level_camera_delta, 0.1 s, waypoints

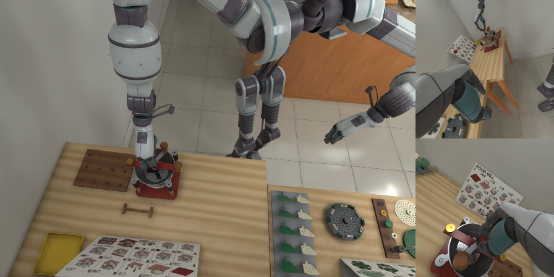R -192 884 411, 0 100 2, -11 2 -99, 12, tips 21 39 153, 34 72 154, 9 72 154. L 565 887 519, -3 100 1, 92 2 40, 23, tips 21 -28 153, 22 -88 154, 9 -54 93. Base. Camera 1113, 3 87 50, 100 -3 0

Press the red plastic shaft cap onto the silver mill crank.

R500502500500500500488t500513496i499495498m499493497 L500500500500500500501t500499500i500500500m500500499 B500500500
